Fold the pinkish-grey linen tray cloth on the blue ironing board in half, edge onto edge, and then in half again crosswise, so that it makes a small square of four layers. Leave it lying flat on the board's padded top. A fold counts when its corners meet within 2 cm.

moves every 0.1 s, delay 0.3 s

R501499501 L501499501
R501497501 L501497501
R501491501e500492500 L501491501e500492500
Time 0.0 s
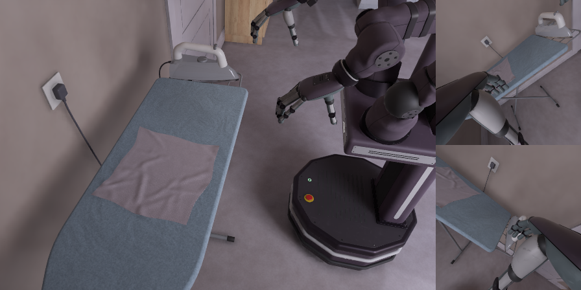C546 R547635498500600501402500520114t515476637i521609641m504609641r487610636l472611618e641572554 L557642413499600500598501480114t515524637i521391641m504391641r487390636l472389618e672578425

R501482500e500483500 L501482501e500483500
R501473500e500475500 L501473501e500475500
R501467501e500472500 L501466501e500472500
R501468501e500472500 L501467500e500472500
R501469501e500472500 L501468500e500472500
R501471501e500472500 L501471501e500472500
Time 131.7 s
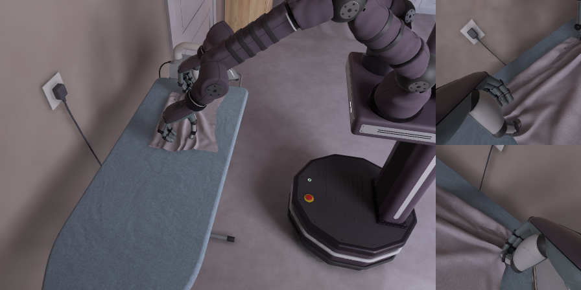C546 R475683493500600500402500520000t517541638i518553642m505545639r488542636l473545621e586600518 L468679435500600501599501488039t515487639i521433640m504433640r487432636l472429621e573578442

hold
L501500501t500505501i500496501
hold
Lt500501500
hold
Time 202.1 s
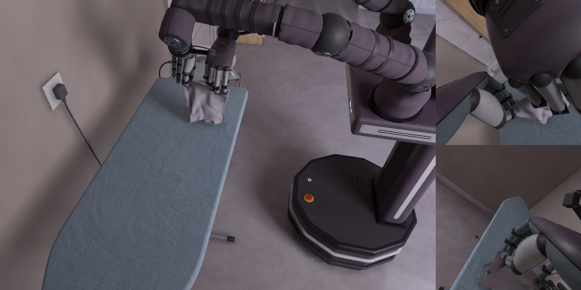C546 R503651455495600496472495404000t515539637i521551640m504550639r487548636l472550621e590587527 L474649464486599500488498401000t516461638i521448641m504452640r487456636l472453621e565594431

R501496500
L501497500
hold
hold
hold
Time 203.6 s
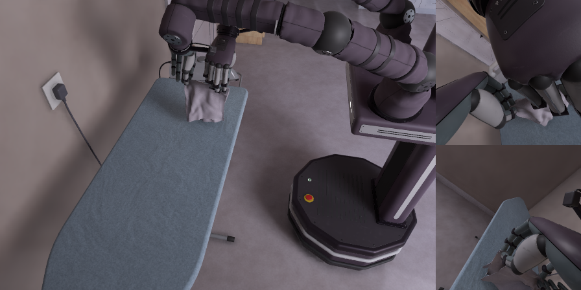C546 R503650454495600496472495404000t515539637i521551640m504550639r487548636l472550621e590587527 L474647463486599499490498401000t516461638i521448641m504452640r487456636l472453621e566593431

R501498492495500502500 L500498490496498502500
R501498489494500502500 L500498487494498502500
R500497486493500502500 L499498485492498502500
R500498484492500502500 L499498482491498502500
R499499483492501503500 L499499481491498502500
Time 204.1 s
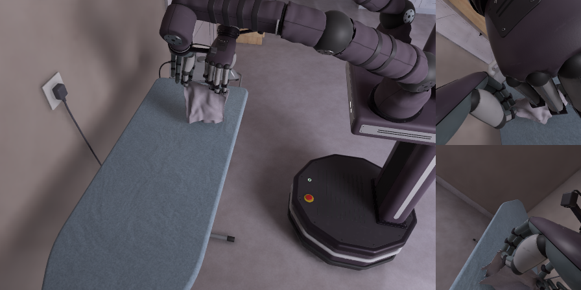C546 R503649452493599492473491404000t515539637i521551640m504550639r487548636l472550621e590587527 L473647460485599497491495401000t516461638i521448641m504452640r487456636l472453621e566593430

R499500483491501503500 L499500481491498503500
R499500482491500503500 L499500480491498503500
R499501483491500503500 L498500481491498502500
R499502484492500503500 L498501481491498502500
R499502484492500503500 L498503483492498502500
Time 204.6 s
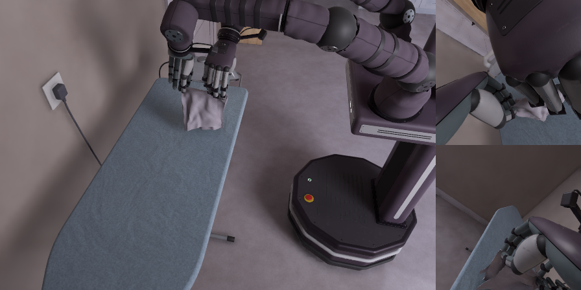C546 R502649444490598482472479406000t515539637i521551640m504550639r487548636l472550621e590588528 L472647452483597485494483402000t516461638i521448641m504452640r487456636l472453621e568590430

R499503485493500502500 L498503483493499502500
R499503486493500502500 L499503485493499501500
R499504488493500502500 L499503487494499501500
R499505491494501502500 L499504491494499501500
R500505493494501502500 L500505493494499501500
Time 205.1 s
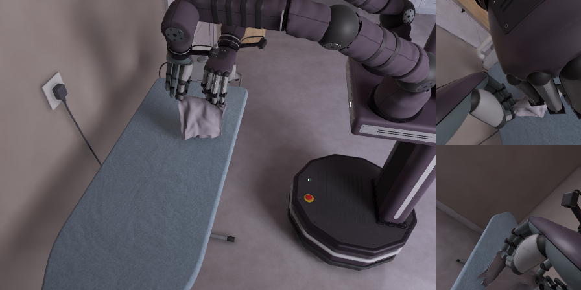C546 R501650436486595471474468409000t515539637i521551640m504550639r487548636l472550621e588591528 L471648444481594473497472404000t516461638i521448641m504452640r487456636l472453621e569589430

R501505496495501502500 L500505496495500501500
R501505499496501502500 L501505499495500501500
R502505503496501502500 L502505503496500501500
R503505507 L503505506496500501500
R504505511497501501500 L503505509497500500500
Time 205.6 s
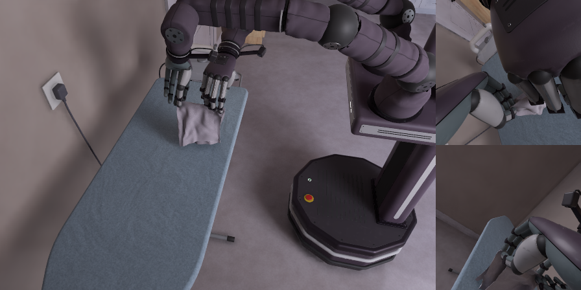C546 R500653432484592464474460412000t515539637i521551640m504550639r487548636l472550621e586594529 L470650440480592466498465406000t516461638i521448641m504452640r487456636l472453621e568589430

R505504512497501501500 L504504513497500500500
R505504515 L505504515
R506504516498500501500 L505503517498501500500
R506503519 L505502518498501499500
R506503519499500500500 L505503520
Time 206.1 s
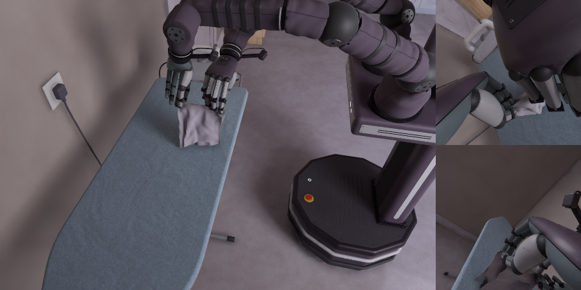C546 R500655434481590460473456414000t515539637i521551640m504550639r487548636l472550621e585593535 L470653442480590461498460408000t516461638i521448641m504452640r487456636l472453621e569588432

R506503520499501500500 L505503521498501499500
R506503520 L506503520499501499500
R506503520499500500500 L506503520499501499500
R506504521499500500500 L506503521499501498500
R506504520 L505504520
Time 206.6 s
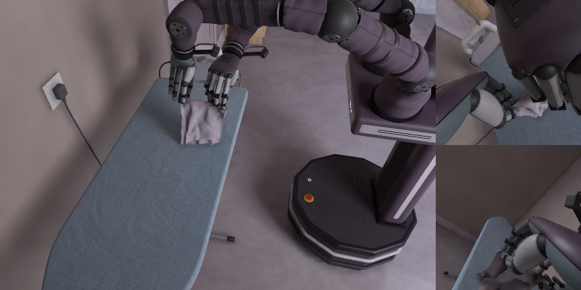C546 R502657442481589458473454415000t515539637i521551640m504550639r487548636l472550621e585592543 L472654449481589459497458409000t516461638i521448641m504452640r487456636l472453621e569587434

R506505520 L505505520498501499500
R506506519499500500500 L506506519498501499500
R506507519 L506506519498501499500
R505507519499500500500 L506507519
R505508518499500501500 L505508519499501499500
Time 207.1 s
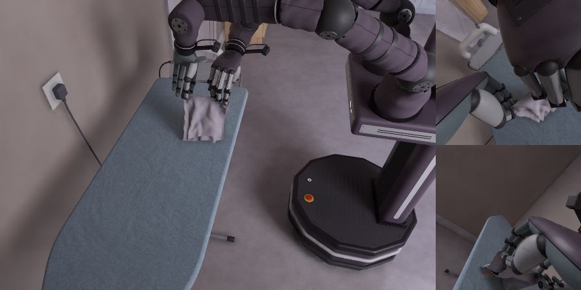C546 R504659450480588458473454416000t515539637i521551640m504550639r487548636l472550621e586591551 L473656457482589458495456410000t516461638i521448641m504452640r487456636l472453621e568587438

R505509518 L505509519499501499500
R505510518499500501500 L505510518498501499500
R505510518 L506511518
R505511517499499500500 L506512517498501499500
R505512517498500500500 L506513516
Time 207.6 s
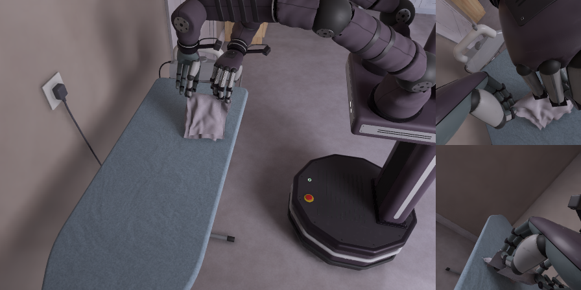C546 R505663457479588456473452416000t515539637i521552640m504550639r487548636l472550621e586593559 L475660465483588456493455411000t516461638i521448641m504452640r487456636l472453621e567587441

R505513516 L505513516
R504513516 L505513516499500500500
R504513515499500500500 L505512516
R504513515 L505513516499500500500
R504514515499499501500 L504513515499500500500
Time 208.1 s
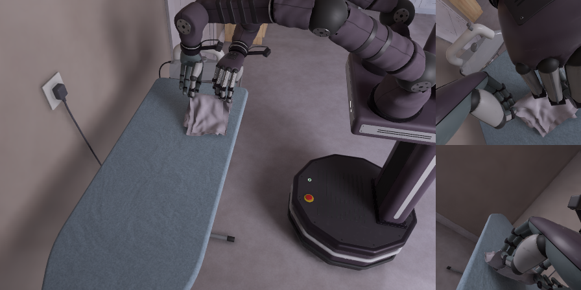C546 R507668464479587455473450417000t515539637i521552640m504550639r487548636l472550621e586597568 L477666472484588455492453412000t516461638i521448641m504452640r487456636l472453621e566589445

R504513515 L504513514
R504513514 L504512514
R504513513499500500500 L504512513
R505513512 L504512513
R504512512 L504512512
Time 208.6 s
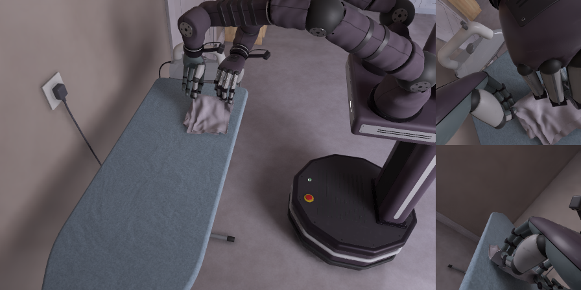C546 R508674469479586454474449418000t515539637i521552640m504550639r487548636l472550621e586601574 L478671477484587453491452413000t516461638i521448641m504452640r487456636l472453621e565590448

R504511512 L503511511
R503510511 L503510511
R504510510 L504509510
R503509509 L504508510
R504509508 L503508509
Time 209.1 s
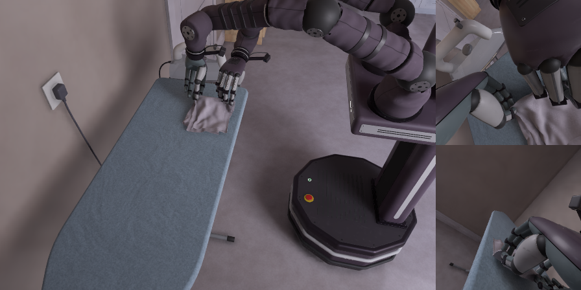C546 R509679474479586453474449418000t515539637i521552640m504550639r487548636l472550621e586605579 L479677482484587453491452413000t516461638i521448641m504452640r487456636l472453621e564592450

R503507508 L503507508
R503506507 L503506507
R502504505 L502504505
R502502504 L502502503
L501501501
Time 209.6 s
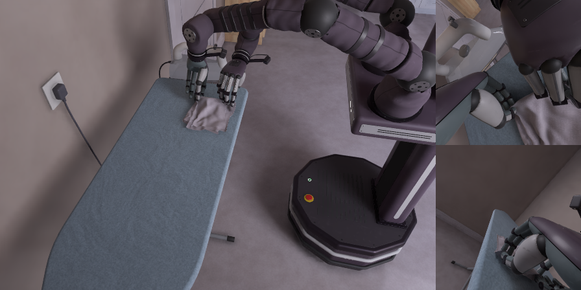C546 R510683478479586453474449418000t515539637i521552640m504550639r487548636l472550621e587608582 L480680486484587453491452413000t516461638i521448641m504452640r487456636l472453621e564593452

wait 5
R501500500
R500500499
hold
L500499500
R501499500
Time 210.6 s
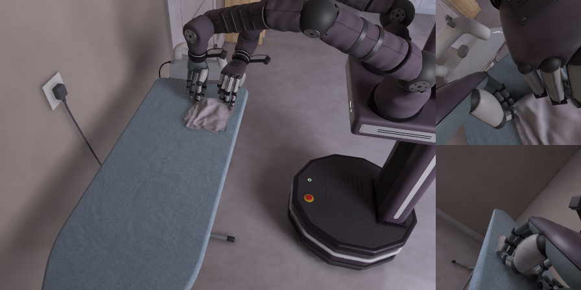C546 R510684479479586453474449418000t515539637i521552640m504550639r487548636l472550621e587609583 L480681487484587453491452413000t516461638i521448641m504452640r487456636l472453621e563594453

L501499500
hold
hold
L501499500504500499500t500491497i499509496m500502499r500498500l500498500
L501499501508500498500t499502500i500501498m500496500r500492500l500493500
L501498501513501497500t499510501i500496499m500492501r500491500l501494499
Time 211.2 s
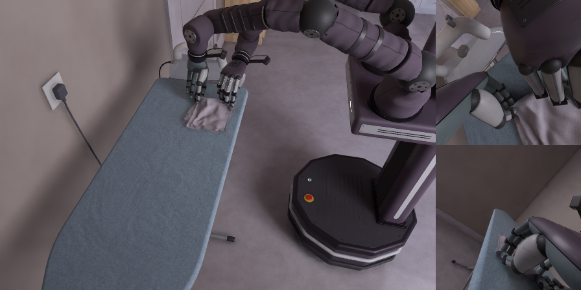C546 R510684479479586453474449418000t515539637i521552640m504550639r487548636l472550621e587609583 L480681487484587453491452413000t516461638i521448641m504452640r487456636l472453621e563594453

L501498502516501497500t499511502r500491500l501493500
L501498502519502496500t500515501i500491501m500490501r500489500l500492500
L501498503520502496500t500507500i500495500m500495500r500493500l500491500e495515472
L502498504521502496500t500509500i500491500m500491500r500490500l500491500e495517473
L502498505521501496500t500504500i500496500m500496500r500495500l500493500e495519475
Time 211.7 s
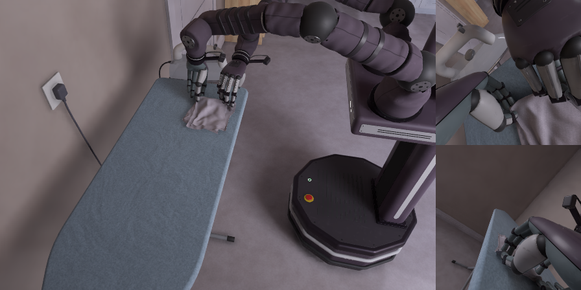C546 R510684479479586453474449418000t515539637i521552640m504550639r487548636l472550621e587609583 L480682488486593466489465407012t515471640i521444640m504444641r487445636l473444620e563595449

L501498504520501497500t500506500i500494500m500494500r500494500l500493500
L500498504519501497500t500503500m500497500
L500498503518501497500r500498500
L500499502516501497500
L501500503514501498500
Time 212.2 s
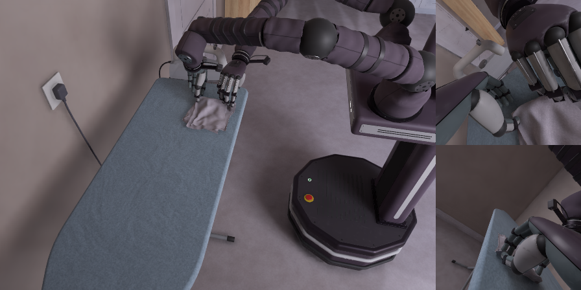C546 R510684479479586453474449418000t515539637i521552640m504550639r487548636l472550621e587609583 L480681491491599495486493401034t515482640i521434640m504434641r487433636l473431620e561600438

L501500503511501498500
L502500504508501499500
L501501504505501499500
hold
hold
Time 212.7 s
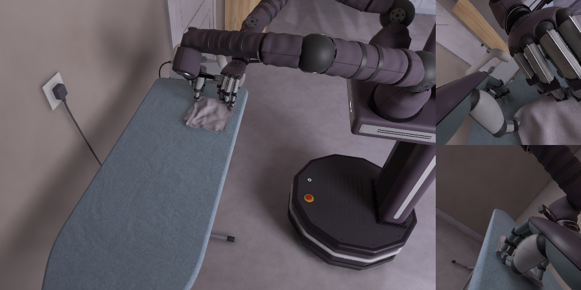C546 R510684479479586453474449418000t515539637i521552640m504550639r487548636l472550621e587609583 L480681493494599515484514402036t515484640i521432640m504432641r487432636l473429620e560607432

L502499501501500500500
hold
hold
hold
hold
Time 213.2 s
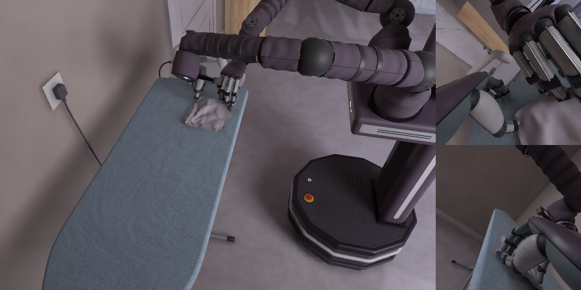C546 R510684479479586453474449418000t515539637i521552640m504550639r487548636l472550621e587609583 L480681494495598519484518403036t515484640i521432640m504432641r487432636l473429620e559609432

L501501501
L501502501
L501502501
L501502501
L501502501
L501502501
L501502501
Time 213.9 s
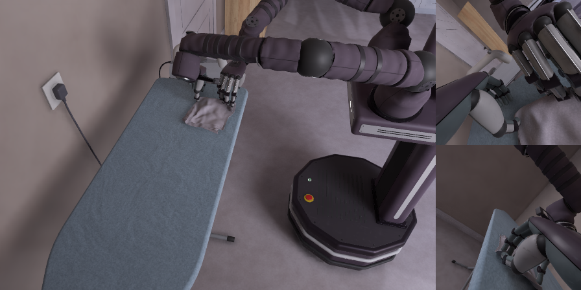C546 R510684479479586453474449418000t515539637i521552640m504550639r487548636l472550621e587609583 L480682495495598519484518403036t515483640i521432640m504432641r487432636l473429620e559610431

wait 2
L501499500
L501496499
L501492498
L501489496
L501487494
L500487492
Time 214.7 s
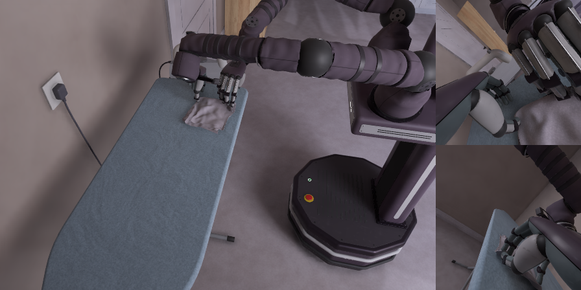C546 R510684479479586453474449418000t515539637i521552640m504550639r487548636l472550621e587609583 L480682495495598519484518403036t515483640i521432640m504432641r487432636l473429620e559610432

L499487489500499500500
L499486486499498500500
L499486483497496501500
L500486481496493502500
L501487479495490503500
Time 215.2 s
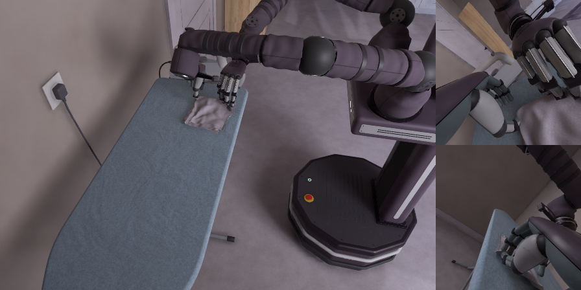C546 R510684479479586453474449418000t515539637i521552640m504550639r487548636l472550621e587609583 L480677491495598519484518403036t515484640i521432640m504432641r487432636l473429620e560608430

L502488476494488503500
L502489474493488503500
L503490472493488503500
L505491471493487503500
L507492470493487503500
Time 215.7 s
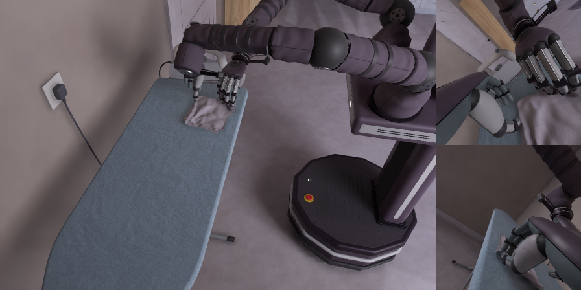C546 R510684479479586453474449418000t515539637i521552640m504550639r487548636l472550621e587609583 L479672483490599512496512401036t515484640i521432640m504432641r487432636l473429620e564600425

L509494470493487503500
L511496470493487503500
L514498470493486503500
L516499472493486503500
L517501474492486503500
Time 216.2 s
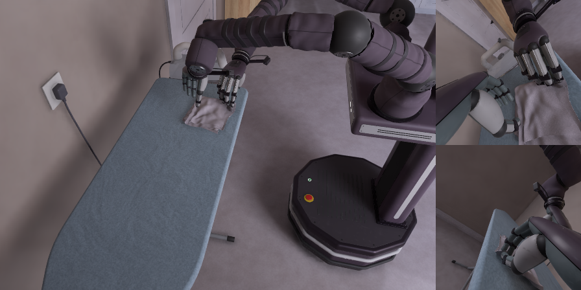C546 R510684479479586453474449418000t515539637i521552640m504550639r487548636l472550621e587609583 L481670468485599499515501401036t515484640i521432640m504432641r487432636l473429620e574586420

L518502476492487503500
L519503479493487503500
L521504482493487503500
L521505485493488503500
L521507488493488503500
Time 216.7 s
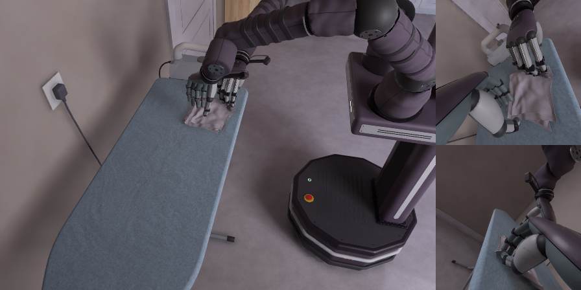C546 R510684479479586453474449418000t515539637i521552640m504550639r487548636l472550621e587609583 L487670458483598486533493406036t515484640i521432640m504432641r487432636l473429620e582577419

L520507490493489503500
L519507493494489502500
L517507495495492502500
L515508496497495501500
L513508497
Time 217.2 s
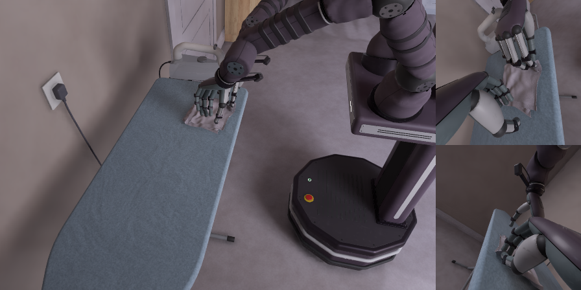C546 R510684479479586453474449418000t515539637i521552640m504550639r487548636l472550621e587609583 L494673451482595474549486414036t515484640i521432640m504432641r487432636l473429620e589567424

L512508497
L510508499
L509508500
L507507501
L506507501
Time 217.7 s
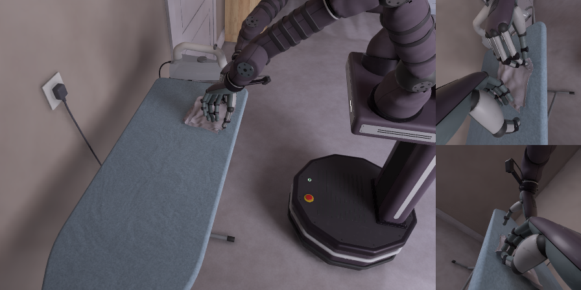C546 R510684479479586453474449418000t515539637i521552640m504550639r487548636l472550621e587609583 L500677449483594470554484418036t515484640i521432640m504432641r487432636l473429620e592563428

hold
hold
hold
hold
L501501500
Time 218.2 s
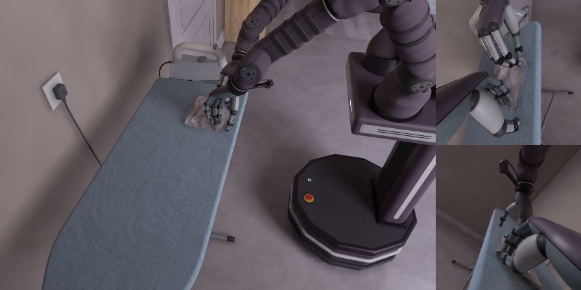C546 R510684479479586453474449418000t515539637i521552640m504550639r487548636l472550621e587609583 L502680450483594470554484418036t515484640i521432640m504432641r487432636l473429620e592563429

L502503499
L502505499
L502506499
L502505499
L501504499
L501502499
L501502499i500500501
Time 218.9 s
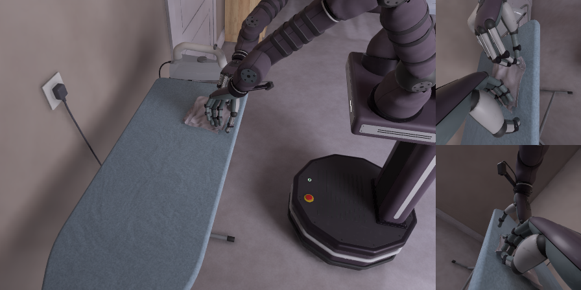C546 R510684479479586453474449418000t515539637i521552640m504550639r487548636l472550621e587609583 L502682449483594470554483418036t515484640i521432640m504432641r487432636l473429620e591564429

hold
L501501499
hold
L502501499
hold
Li500498501
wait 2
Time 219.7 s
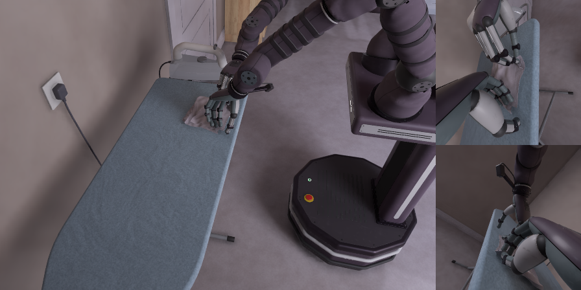C546 R510684479479586453474449418000t515539637i521552640m504550639r487548636l472550621e587609583 L502682449483594470554484417036t515484640i521434640m504432641r487432636l473429620e591564429

L501501499
hold
L500500498
L499500497i500498501
L499500497
L498500497i500498501
L498500497
L498499496
L498499497i501498500
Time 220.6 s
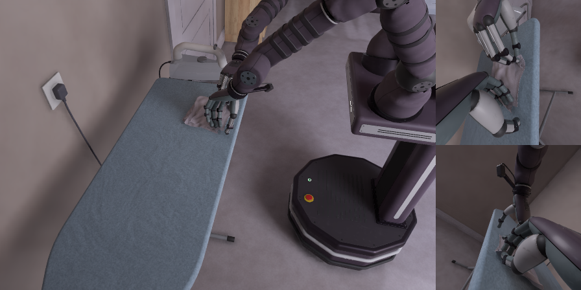C546 R510684479479586453474449418000t515539637i521552640m504550639r487548636l472550621e587609583 L502682449483594470554484417036t515484640i521433641m504432641r487432636l473429620e591565428

L498499497
L499500498
L499500498
Li499499500
hold
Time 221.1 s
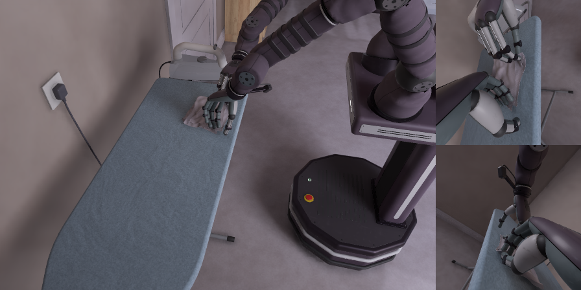C546 R510684479479586453474449418000t515539637i521552640m504550639r487548636l472550621e587609583 L500682447483594470554484417037t515484640i522432641m504432641r487432636l473429620e590565427

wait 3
Li500500501
hold
L500500499
L500500498
L500500497
L501499497i500499500
L501499496
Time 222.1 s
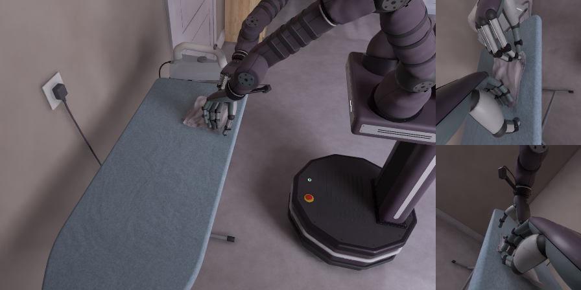C546 R510684479479586453474449418000t515539637i521552640m504550639r487548636l472550621e587609583 L500682447483594470554484417036t515484640i521433641m504432641r487432636l473429620e590565427

L500499496
L500499496
hold
L501500498
Li500501500
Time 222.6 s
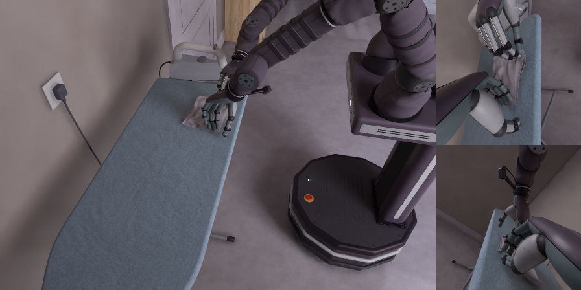C546 R510684479479586453474449418000t515539637i521552640m504550639r487548636l472550621e587609583 L500682446483594470554484417037t515484640i521432641m504432641r487432636l473429620e590566426

L501500499
hold
hold
R501499501501500500500 L501499500
R501499501505499497500t502509497i500492497l500501500
R501499502510498495500t501500500i500498499m500503501r500505500l500506500 Li501500500
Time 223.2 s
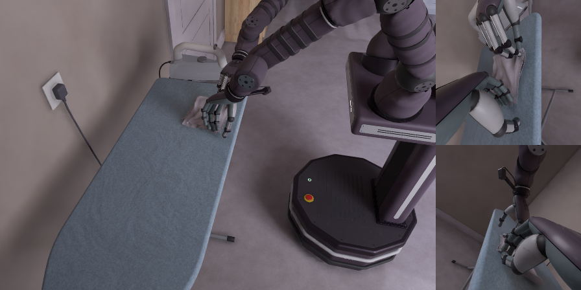C546 R510684479479586453474449418000t515539637i521552640m504550639r487548636l472550621e587609583 L500682445483594470554484418036t515484640i521433641m504432641r487432636l473429620e590566426

R501497502515498493500t500490502i500504500m500507501r500509500l500507500
R502497502518499493500t500487502i500506501m500507501r500510500l500510500
R502495503519500493500t500483502i500511501m500509501r500510500l500511500
R503495505520500493500t500492501i500506501m500505501r500505500l500506500
R502495507521500493500t500491500i500509500m500509500r500509500l500509500
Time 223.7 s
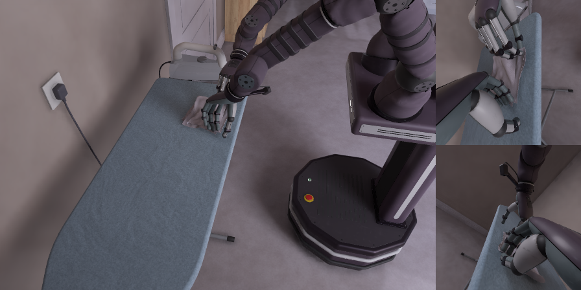C546 R510685480485592463473460412006t515533638i521553640m504555640r487554636l472556621e587602577 L500682444483594470554484418036t515484640i522433641m504432641r487432636l473429620e590566425

R503495508521501494500 Li499499500
R502496507520501494500
R502497505519501495500
R501500503516500495500
R501501502514500496500
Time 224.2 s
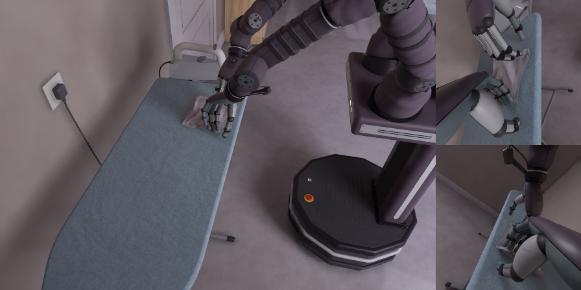C546 R512684484495599490470489405034t515517639i521567641m504567640r487567636l472570621e589588558 L500682444483594470554484418036t515484640i521433640m504432641r487432636l473429620e590566426

R501503503510500497500
R502503503507500498500
hold
hold
R501500501
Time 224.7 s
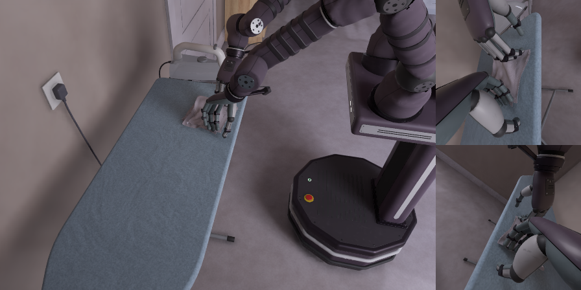C546 R512684487501599510470510405035t515517639i521567641m504567640r487568636l472571621e590584545 L500682444483594470554484418036t515484640i521433640m504432641r487432636l473429620e590566426

Li501500500
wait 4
R502500501m500501501
R502501501 Li499499500
hold
R501501501
hold
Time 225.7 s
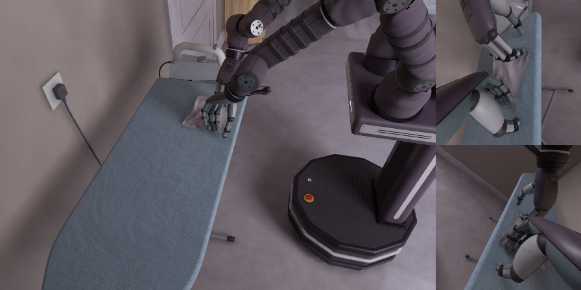C546 R513685487501599512470512405035t515517639i521567641m504567640r487568636l472571621e590584543 L500682444483594470554484418036t515484640i522433640m504432641r487432636l473429620e590566426

R501501501
R501502501
hold
hold
Li501500501
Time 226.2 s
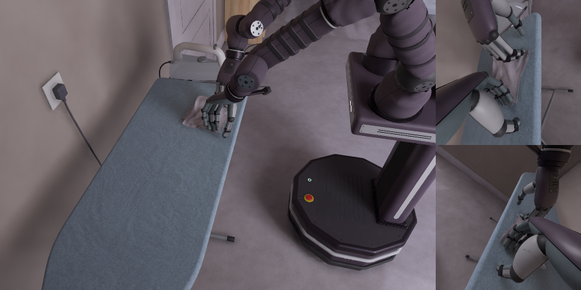C546 R513685487502599512470512405036t515516639i521567641m504568641r487568636l472571621e589584543 L500682444483594470554484418036t515484640i521432640m504432641r487432636l473429620e590566426

Rm500500499
hold
Rr501500499
hold
L501498501
R501497501 L501496501
R501494501r499500501 L500493501i499500500
R501491501 L500490501
R502489501499502500500 L499488501
